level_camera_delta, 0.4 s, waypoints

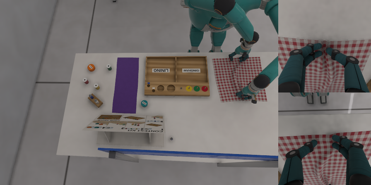R 551 1199 679, 1 100 0, 100 -1 -2, 39, tips 0 -29 145, 12 28 147, -12 28 147. L 545 1201 410, 0 100 0, -100 0 3, 10, tips 0 13 142, 12 -15 144, -12 -14 144. Base. Camera 1216, -9 93 36, 100 9 0

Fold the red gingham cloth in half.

R499504500500500501501t500501500i500502500m500500501 L500501500500500500501t500501502i500501502m500501502
